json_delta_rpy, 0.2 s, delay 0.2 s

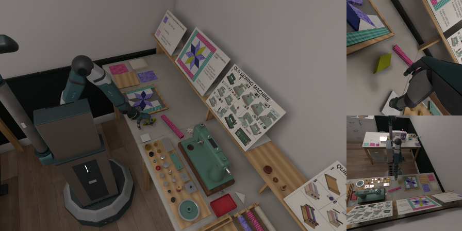R -18 -420 69, -19 -3 -98, 5 -100 2, 46, tips 15 5 124, 15 89 125, 6 43 75. Base. Camera -906 -142 1247, 58 -31 -75, -40 -91 7

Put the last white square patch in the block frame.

{"arm": {"position": {"x": -6.7, "y": 3.8, "z": -28.3}, "rotation": {"roll": 0.0, "pitch": 0.4, "yaw": -0.4}}}
